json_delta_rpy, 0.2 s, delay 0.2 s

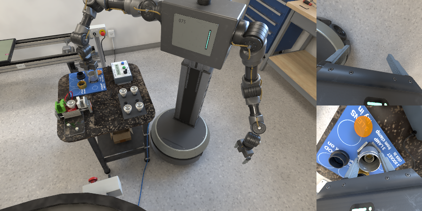R 266 -646 810, 0 0 -100, -27 96 0, 57. L 180 490 518, 0 0 -100, 77 64 0, 110. Base. Camera 968 245 1730, -57 -29 -77, -47 88 2

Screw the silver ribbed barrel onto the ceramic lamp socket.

{"right": {"position": {"x": -0.6, "y": -0.6, "z": -0.3}, "rotation": {"roll": 0.0, "pitch": 0.0, "yaw": -23.8}, "grip": 0.43}}
